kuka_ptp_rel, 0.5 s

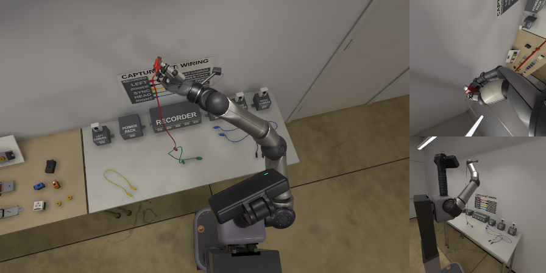R joints 129 -3 117 55 88 35 23, 461 251 879, 36 62 69, 32 61 -72, 9, tips 13 27 105, 20 48 105, 5 49 106, -8 35 51. Torso joints 828. Base. Camera -25 154 1514, 37 -3 -93, -5 -100 1

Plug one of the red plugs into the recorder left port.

PTP_REL {A1 -7.36, A2 -3.56, A3 0.07, A4 3.20, A5 5.70, A6 7.15, A7 6.12}
GRIP(0.0)
SET_thumb({thumb_x -0.3, thumb_y 4.0, thumb_z -1.1})
SET_index({index_x 0.5, index_y -1.2, index_z -0.2})
SET_middle({middle_x 0.1, middle_y -1.1, middle_z -0.3})
SET_ring({ring_x 0.0, ring_y -0.3, ring_z -0.8})
